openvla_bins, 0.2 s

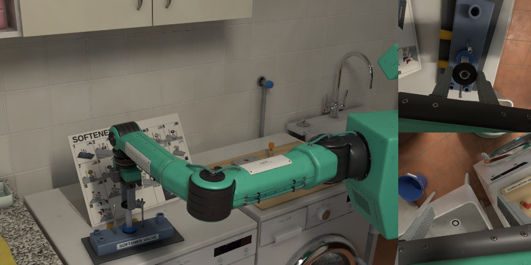R 806 -20 1881, -2 93 36, -97 8 -25, 110. L -206 201 1463, -2 93 38, 47 34 -82, 41. Base. Camera 869, 2 -93 -37

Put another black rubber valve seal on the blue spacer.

128 128 128 128 128 128 255 128 136 131 128 128 128 67 128 128 128
